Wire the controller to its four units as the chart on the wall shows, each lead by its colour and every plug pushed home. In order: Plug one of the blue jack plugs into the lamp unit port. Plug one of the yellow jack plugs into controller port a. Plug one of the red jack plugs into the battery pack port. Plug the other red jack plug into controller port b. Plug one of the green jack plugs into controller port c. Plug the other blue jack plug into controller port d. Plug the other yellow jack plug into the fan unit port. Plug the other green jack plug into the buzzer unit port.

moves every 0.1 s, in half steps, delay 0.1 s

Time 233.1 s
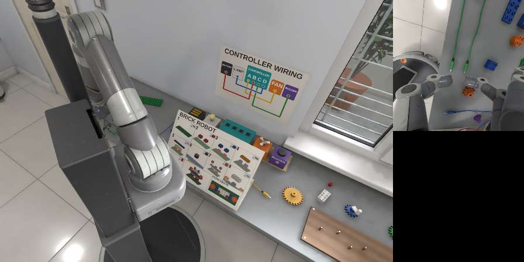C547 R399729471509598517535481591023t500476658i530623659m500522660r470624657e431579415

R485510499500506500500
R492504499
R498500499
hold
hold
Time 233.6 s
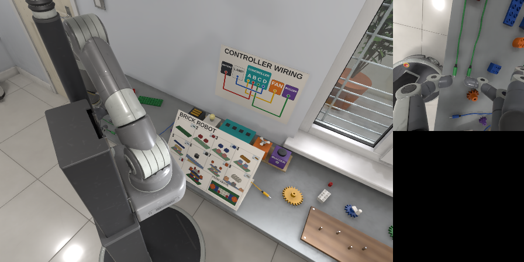C547 R396731470509598517539481590023t500476658i530623659m500522660r470624657e427582415

R503510499
R504524499
R506538502
R505544504
R506540502
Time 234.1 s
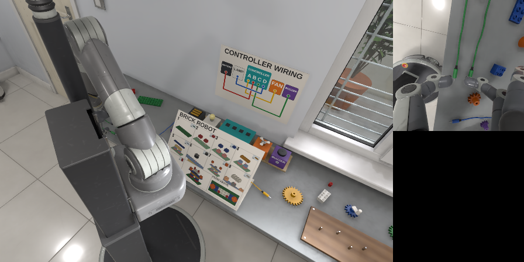C547 R397737471509598517539481590023t500476658i530623659m500522660r470624657e425585417

R504534501
R500528500501500503500
R501526498
R501518498
R501514498
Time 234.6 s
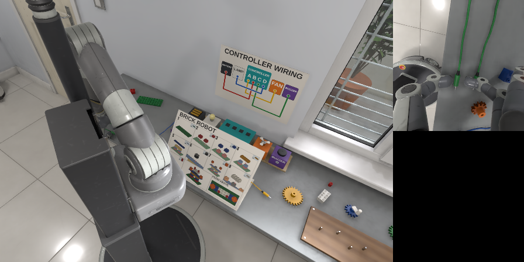C547 R398746471508598517539481590023t500476658i530623659m500522660r470624657e421591421

hold
Rt500500501
Rt500503501i500502498m500496500
Rt500504501m500495500
Rm500495500
Rt500503501m500495500
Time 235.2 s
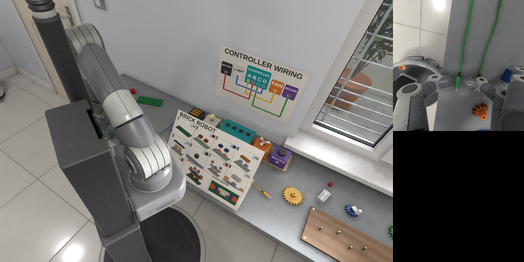C547 R398747470508598517539481590016t500479657i530622660m500518660r470624657e420592421

Rt500502501m500495500
Rt500502501m500495500
Rt500503501m500495500
Rt500503501m500495500
Rt500504501m500501500
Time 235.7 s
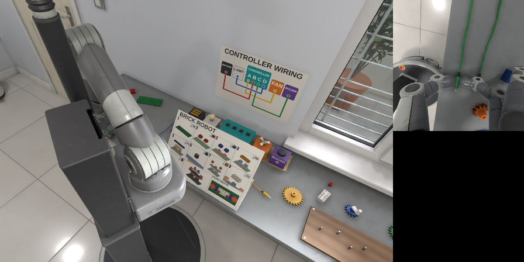C547 R398747470508598517539481590006t500482657i530621660m500512660r470624657e420592421

Rt500504497i500501499m500490494r500499501
Rt500510493i500498501m500481487r500495504
Rt500514490i500494505m500473481r500492507
Ri500493505r500492506
R502496501t500516491i500494504m500473482r500492506
